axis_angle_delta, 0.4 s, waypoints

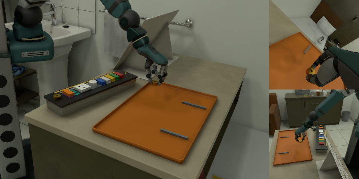R 413 -513 85, -1 -2 -100, 56 -83 1, 9, tips 15 30 124, 16 64 125, 6 45 62. Base. Camera -97 -1274 475, 44 79 -43, 89 -46 6

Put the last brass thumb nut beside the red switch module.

position: -1.1 6.5 0.6; rotation: 0.06 0.06 1.00 2.8; gripper: 0.0; thumb: 0.3 1.2 -0.3; index: 0.1 -1.1 -0.3; middle: 0.0 0.0 0.0
base: 0.0 0.0 0.0
